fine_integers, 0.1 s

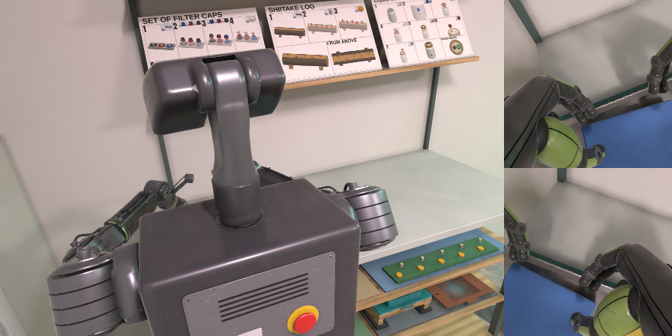R 639 -75 76, -13 39 -91, 99 -2 -15, 33, tips 15 23 124, 23 71 125, 6 71 125, -10 40 66, -21 39 59. L 643 36 76, -15 -39 -91, -99 2 15, 33, tips 15 -23 124, 24 -71 125, 6 -71 125, -10 -40 66, -21 -39 60. Base. Camera -353 82 699, 88 -25 -41, -31 -95 -9
63911,-7544,7639,-19922,-18883,-2509,3277,1471,2309,12419,2343,7070,12529,624,7102,12541,-1008,4044,6627,-2127,3883,5932,64266,3625,7554,19435,-19292,2452,3271,1469,-2299,12430,2353,-7085,12529,636,-7055,12516,-975,-4004,6600,-2136,-3879,5967,0,0,0

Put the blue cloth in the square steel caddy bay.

63836,-7563,8002,-19970,-18966,-2589,3272,1491,2363,12424,2341,7081,12527,622,7114,12538,-1010,4045,6629,-2062,3908,5981,64281,3660,8017,19477,-19341,2453,3277,1479,-2267,12432,2350,-7097,12527,632,-6986,12506,-980,-4000,6547,-2096,-3964,5911,2,2,-2
